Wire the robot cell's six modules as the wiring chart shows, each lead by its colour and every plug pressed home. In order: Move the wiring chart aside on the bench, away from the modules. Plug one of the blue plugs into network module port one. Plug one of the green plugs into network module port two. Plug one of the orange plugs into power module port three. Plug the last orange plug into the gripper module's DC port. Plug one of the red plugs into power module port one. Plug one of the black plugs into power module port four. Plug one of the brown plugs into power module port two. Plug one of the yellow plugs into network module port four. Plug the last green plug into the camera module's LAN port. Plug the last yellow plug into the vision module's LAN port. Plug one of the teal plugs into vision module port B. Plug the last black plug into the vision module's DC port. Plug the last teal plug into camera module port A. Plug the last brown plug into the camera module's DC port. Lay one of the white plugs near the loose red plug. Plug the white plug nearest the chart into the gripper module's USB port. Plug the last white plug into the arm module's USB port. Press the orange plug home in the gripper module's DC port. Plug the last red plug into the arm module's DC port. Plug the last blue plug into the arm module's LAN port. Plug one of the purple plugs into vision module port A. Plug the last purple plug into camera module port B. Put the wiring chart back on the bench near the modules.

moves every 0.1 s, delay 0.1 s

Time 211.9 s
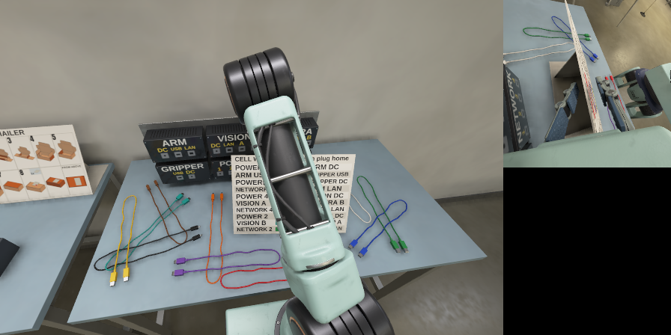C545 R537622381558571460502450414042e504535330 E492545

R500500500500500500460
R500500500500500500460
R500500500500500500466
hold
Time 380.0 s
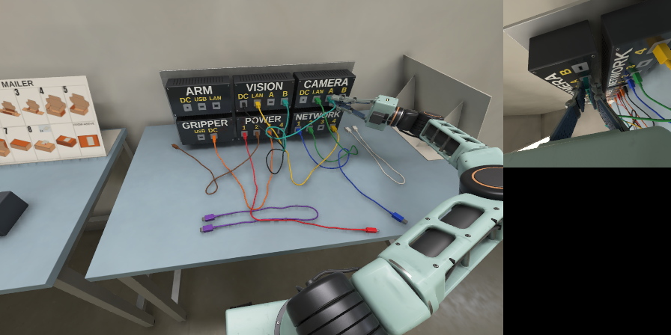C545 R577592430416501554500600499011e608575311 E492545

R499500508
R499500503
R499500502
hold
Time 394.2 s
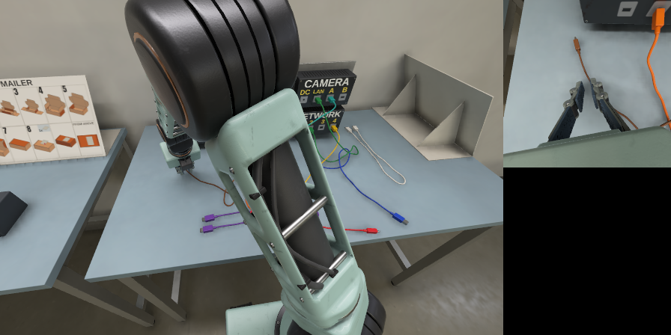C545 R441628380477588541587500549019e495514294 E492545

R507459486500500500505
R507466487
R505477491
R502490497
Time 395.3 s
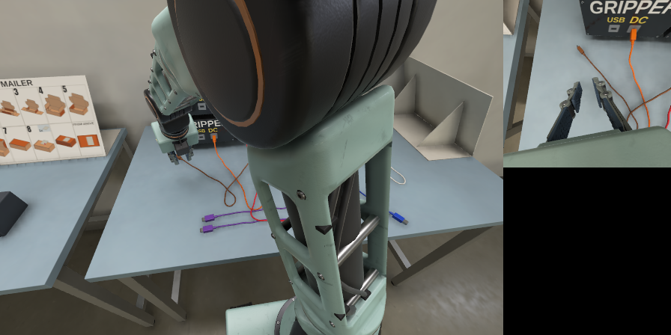C545 R445610374477588541587500549028e506507283 E492545

R490495529503486502497
R486496541504480504500
R484497544505478505500
R487503538505482505500
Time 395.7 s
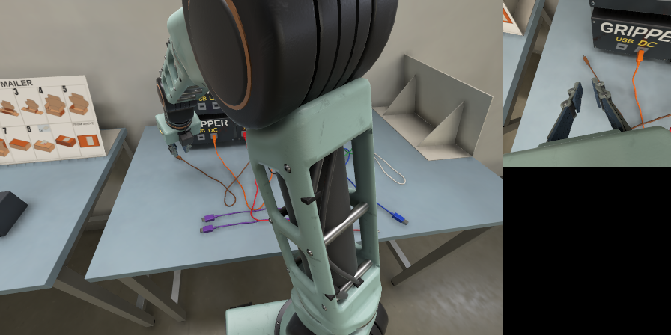C545 R440608385467586539577500564025e506509292 E492545

R492510525503488504500
R496508512502494503500
hold
hold
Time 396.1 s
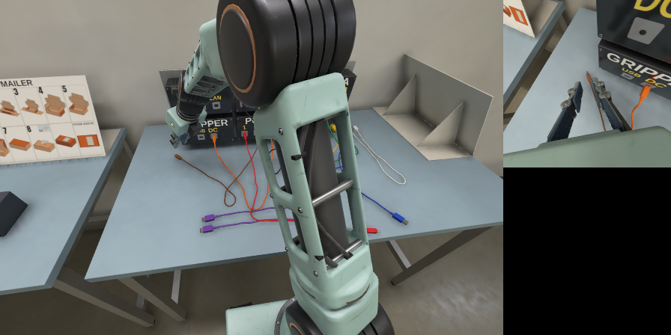C545 R437611396456582536563501577025e508514304 E492545

hold
hold
hold
hold
R494514506500498500500
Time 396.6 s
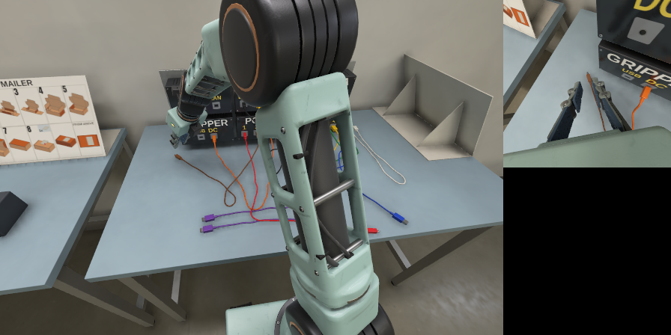C545 R436611396455582536563501577025e508514305 E492545

R488527512500497500500e488515521
R484537516500497500500
R484535514501496500500
R490531510
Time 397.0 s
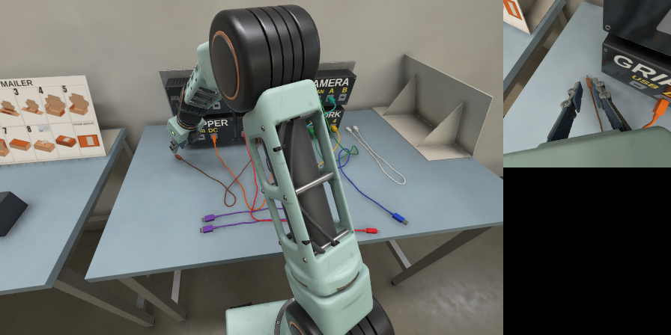C545 R431623401454582534560500580025e504520312 E492545

R495524505
R498519501500500500500
R500515500
R500509500
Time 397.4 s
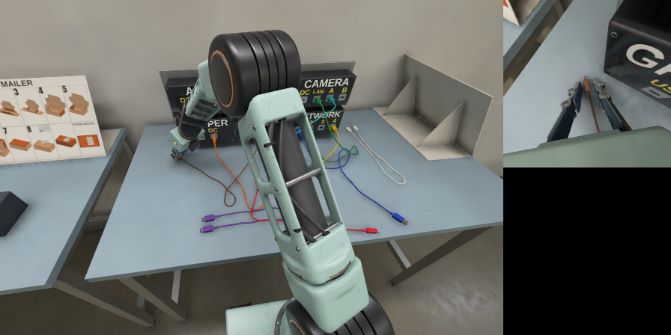C545 R429633404454582533559500581025e502526320 E492545

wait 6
R500503500
R500502500499500500490
R500502500499500500490
R500502499500500500477
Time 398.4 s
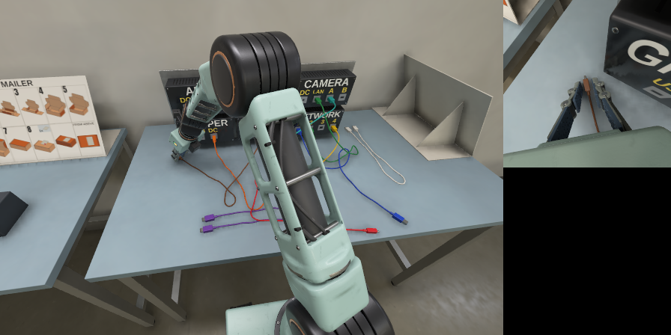C545 R429633404453582534559500581023e502527321 E492545

hold
hold
R500501500
hold
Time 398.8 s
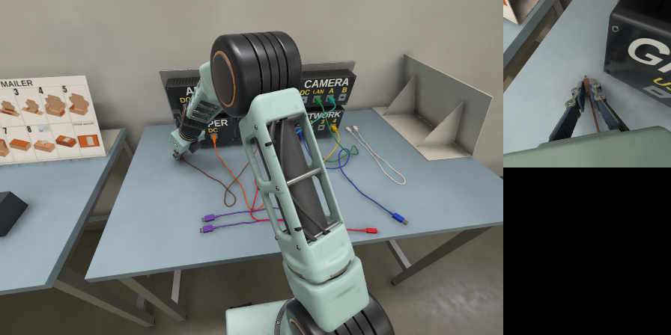C545 R429634404453582534559500581011e502527321 E492545

hold
R504488494
R510474487499501500500
R518461480500505500500
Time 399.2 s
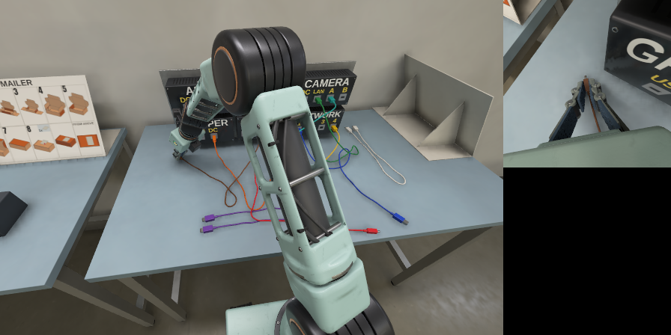C545 R430630401453582534559500581011e503525319 E492545

R524457474500509500500
R528454469500513499500
R530454469499515499500
R532454468499516499500
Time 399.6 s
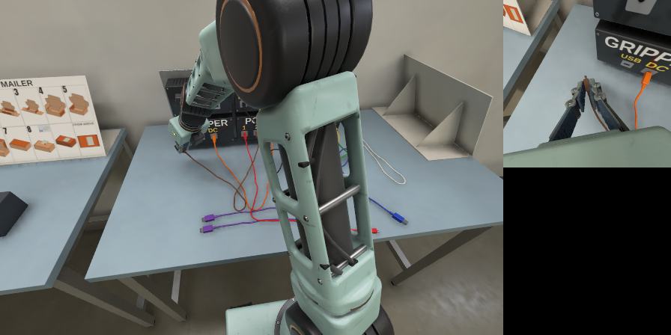C545 R441611390459582541571500571011e509512300 E492545

R535457470500515499500
R541461473500515499500
R547466476499515499500
R554473480499515499500
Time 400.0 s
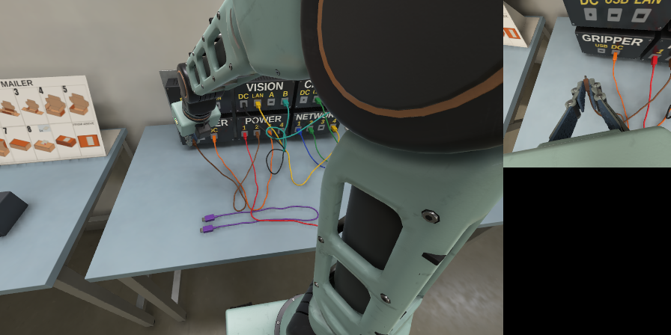C545 R458593377469581549585501553011e521503277 E492545

R558479485499514499500
R560483487500513499500
R562484487500513499500
R562485489499512499500
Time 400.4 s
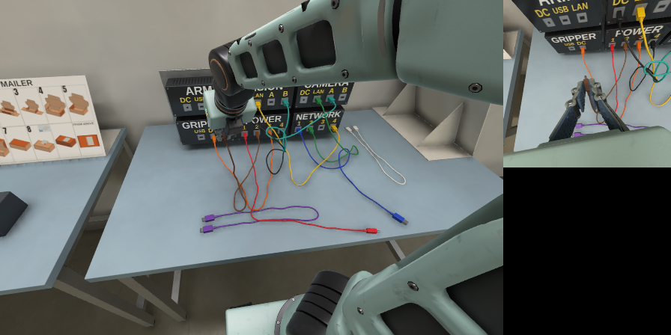C545 R484584370479582554594501535011e540502262 E492545

R564487491499512499500
R565489496500510499500
R563491502500508499500e517508483
R563495509499506499500e514506492
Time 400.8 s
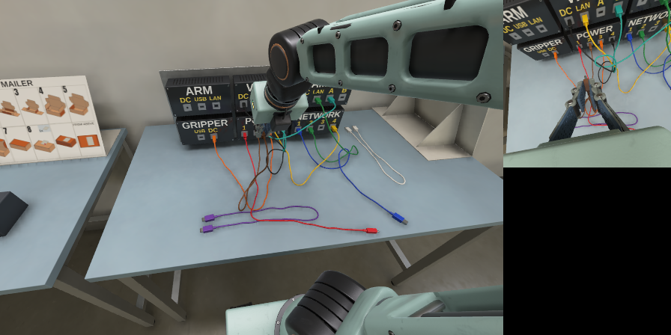C545 R512579368488582556598501520011e552505249 E492545

R563497515e510503500
R561499519500502499500e507500508
R557501524e505498516
R546502532
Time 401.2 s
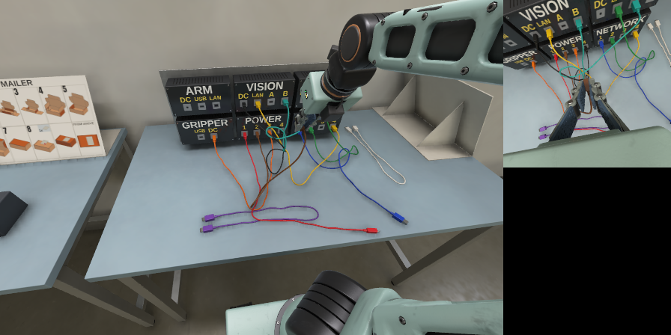C545 R539578375490582556599501516011e557507249 E492545

R533502537
R521501536500501499500e477491539
R510500529e476493532
R502499524e482496525
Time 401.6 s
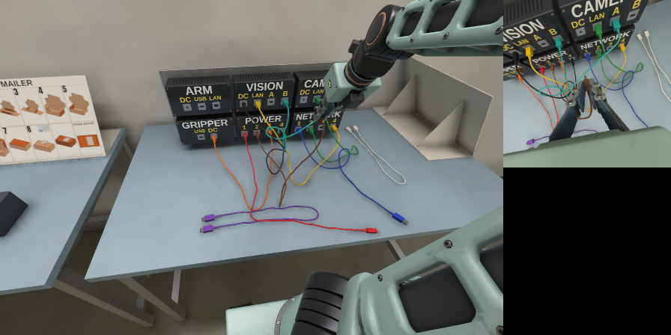C545 R552579389490583555599502515011e553504263 E492545

R499498522501500499500e493499521
R498498522e506503519
R498499521e516506518
R499500524e524509521
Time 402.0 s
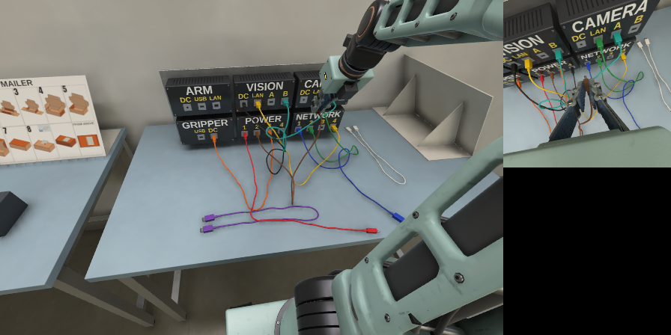C545 R551579399491583555599501516011e550504273 E492545

R498501534500500500500e534515532
R496504543499500499500e535521542
R496511538e524519539
R497517524e510511524
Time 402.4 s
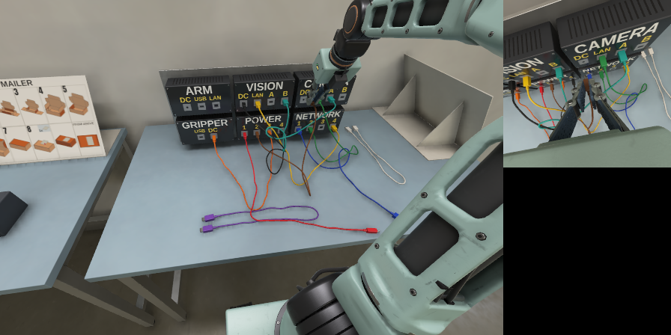C545 R550581415491584553599501516011e564511288 E492545

R498512511
R499505503
hold
R500499499
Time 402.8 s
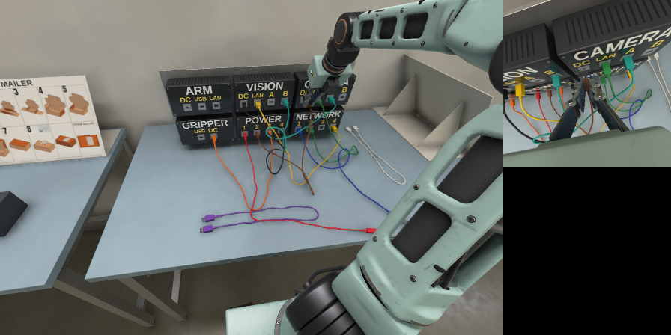C545 R549586419492584554599500515011e567514295 E492545

hold
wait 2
R500502506500500501500
R500503512
R499503513
